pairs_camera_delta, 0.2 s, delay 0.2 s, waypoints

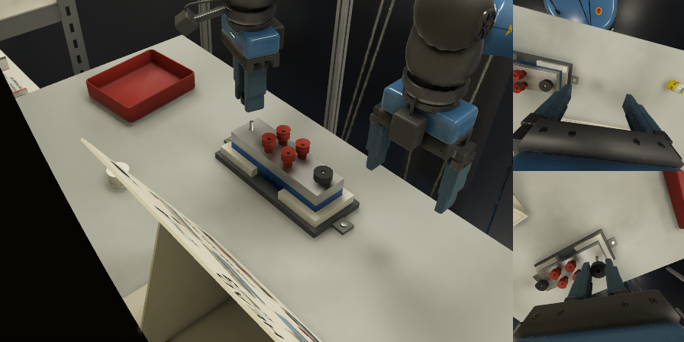R -11 -113 855, -1 74 67, -41 -62 67, 27. L 191 9 707, -1 74 67, 68 50 -54, 94. Base. Camera 608, 1 -74 -67

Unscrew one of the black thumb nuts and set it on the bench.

R: position x=-25 y=-20 z=+22 rotation rx=+0.1 ry=+14.5 rz=+13.3 grip=-10 | L: position x=+0 y=+0 z=+1 | base forward=+0 left=+0 turn_left=+0.0
